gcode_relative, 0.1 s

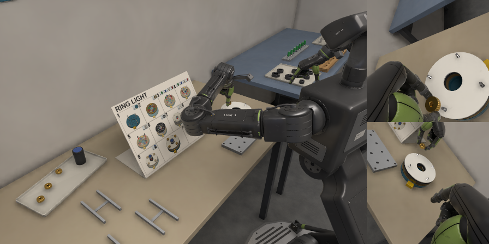R 328 -230 1040, 0 2 -100, 71 71 1, 72, tips 15 -12 123, 15 105 124, 7 44 75, -10 40 67, -21 39 59. L 505 64 954, -1 0 -100, -70 72 1, 10, tips 15 -29 125, 15 -64 126, 6 -44 68, -10 -42 60, -21 -40 55. Base. Camera -369 855 1614, 71 -44 -55, -54 -84 -2

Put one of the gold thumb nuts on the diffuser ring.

T1 G91 G1 X0.0 Y0.0 Z0.0 A0.0 B0.0 C0.0 S71.7
T2 G91 G1 X13.9 Y-13.7 Z-1.2 A0.1 B0.0 C0.9 S0.0
T2 M100 (thumb) 0.0 -1.1 0.1
T2 M100 (index) 0.0 0.9 0.1
T2 M100 (middle) 0.1 0.0 -1.1
T2 M100 (little) 0.0 -1.0 0.0
